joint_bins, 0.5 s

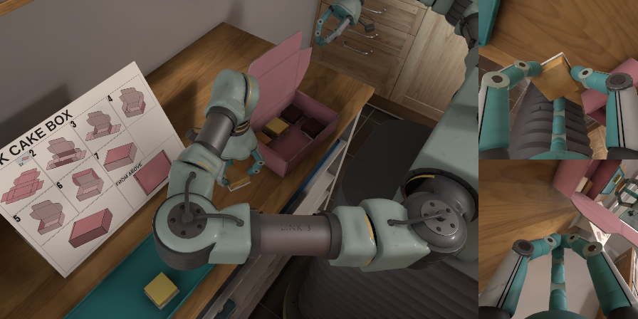R joints 77 70 -71 86 -71 88 85, 502 -321 1013, 14 80 -59, 10 58 81, 0, tips 0 -3 146, 2 7 147, -8 4 146. L joints 99 46 -88 118 -120 116 9, 428 203 977, 0 1 -100, 90 -43 0, 48, tips 0 27 146, 30 -15 147, -31 -16 147. Torso joints 324. Base. Camera 103 619 1686, 37 -50 -78, -79 -61 1

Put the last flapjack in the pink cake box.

128 128 128 128 128 128 128 60 128 128 128 128 128 128 128 128 128 119 71 140 119 120 135 209 61 128 128 128 128 128 128 128 128 128 128 128 128 128
